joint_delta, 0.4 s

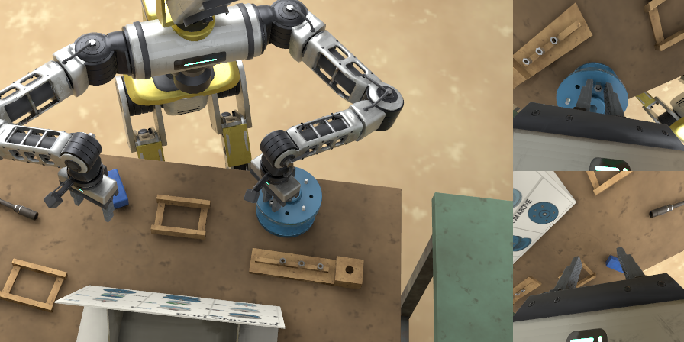R joints 88 67 -65 117 -79 111 -83, 362 -294 961, 0 0 -100, -72 -70 0, 65. L joints 86 30 -75 105 89 -103 8, 409 87 899, 0 0 -100, -92 -39 -1, 21. Torso joints 304. Base. Camera 1249 -288 2466, -50 20 -84, 28 96 6

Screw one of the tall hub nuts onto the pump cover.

L495499506499497494790500 B500500500
